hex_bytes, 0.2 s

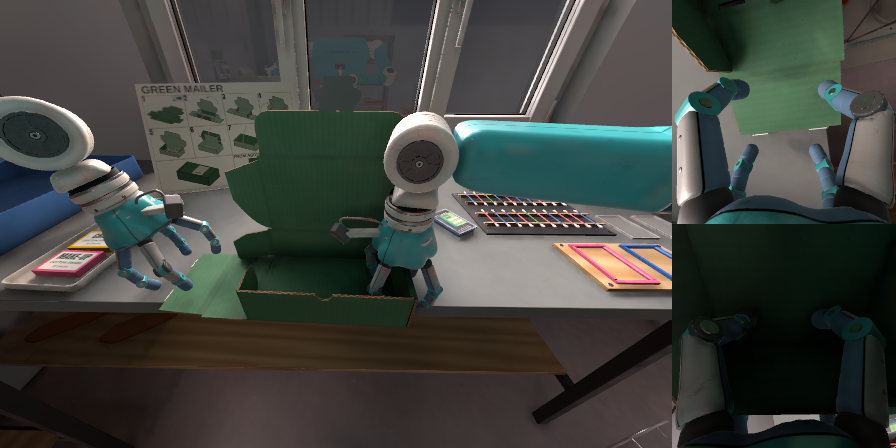R 97 285 237, 4 100 1, 74 -4 67, 70, tips 0 -41 123, 42 0 123, 0 42 123, -42 0 123. L -245 262 259, 29 95 5, 51 -11 -85, 85, tips 0 49 123, 49 0 123, 0 -49 123, -49 0 123. Base. Head 0 35. Camera 1042, 0 57 82, 100 0 0

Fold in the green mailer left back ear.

7FF7FB7FC80080080072A8008008008008008008008008008008008008F266781A80A866819538800800800800800800800800800800800800800800800800800
